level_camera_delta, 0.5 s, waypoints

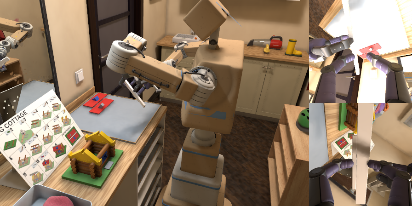R -96 602 1212, -70 30 -65, 14 -83 -54, 26, tips 0 -21 129, 0 21 130. L -117 545 1198, -15 85 51, -83 17 -54, 24, tips 0 21 146, 0 -20 146. Base. Camera 841, 1 48 88, 100 -3 0

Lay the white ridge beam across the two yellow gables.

R495500488497502504486t500505498i500491497 L502496512503497499501t500500500i500500500
